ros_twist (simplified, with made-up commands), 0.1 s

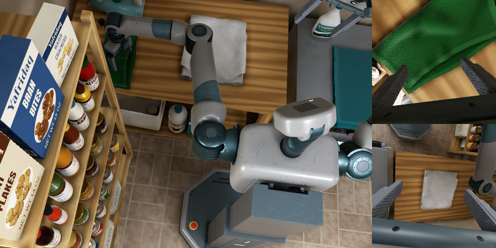R 439 -44 1455, 0 31 -95, 0 95 31, 128. L 534 652 929, 0 0 -100, 92 -40 0, 110. Camera -327 325 2403, 37 0 -93, 12 -99 5

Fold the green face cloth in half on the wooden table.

right_twist: {linear: {x: 0.000, y: 0.000, z: 0.000}, angular: {x: 0.00, y: 0.00, z: 0.00}}
right_gripper: {position: 0.128}
left_twist: {linear: {x: 0.030, y: 0.010, z: -0.018}, angular: {x: 0.00, y: 0.01, z: 0.68}}
left_gripper: {position: 0.110}
